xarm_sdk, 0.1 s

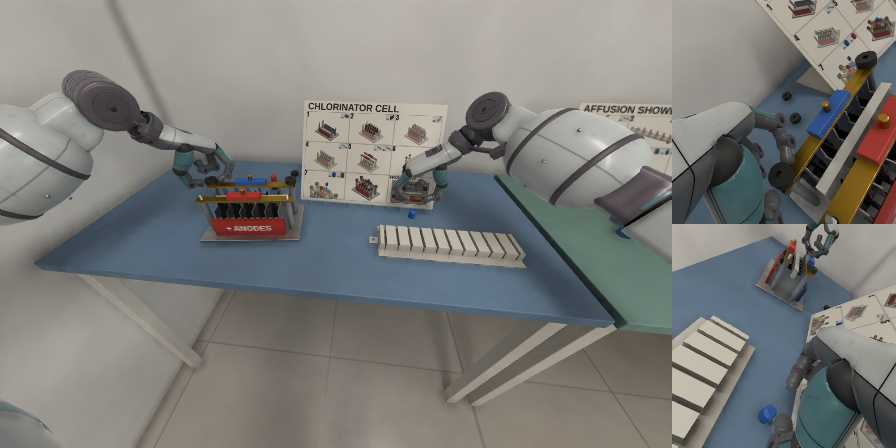R 834 16 56, 1 0 -100, -20 98 0, 19, tips 25 31 133, 25 86 135, 9 54 93. L 626 543 109, 0 0 -100, -100 9 0, 8, tips 9 -38 133, 42 -77 134, 9 -56 86. Camera 255 31 423, 71 28 -65, 37 -93 0
right.set_servo_cartesian([833.8, 15.6, 55.7, -179.8, 0.3, -168.3])
right.set_gripper_position(136)
right.move_thumb(24.5, 30.5, 133.4)
right.move_index(25.3, 85.8, 134.7)
right.move_middle(8.7, 54.3, 92.5)
left.set_servo_cartesian([625.8, 543.3, 108.9, 179.9, 0.0, -94.9])
left.set_gripper_position(59)
left.move_thumb(9.2, -37.7, 132.9)
left.move_index(41.7, -76.8, 134.3)
left.move_middle(8.7, -55.8, 86.4)

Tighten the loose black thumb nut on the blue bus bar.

right.set_servo_cartesian([833.7, 15.2, 55.8, -179.8, 0.3, -168.3])
right.move_thumb(24.6, 30.7, 133.3)
right.move_index(25.0, 85.9, 134.7)
right.move_middle(8.7, 54.7, 92.2)
left.set_servo_cartesian([625.7, 543.3, 108.8, 179.9, 0.0, -95.0])
left.set_gripper_position(112)
left.move_thumb(23.2, -32.7, 132.9)
left.move_index(28.7, -82.8, 134.3)
left.move_middle(8.7, -55.8, 86.5)
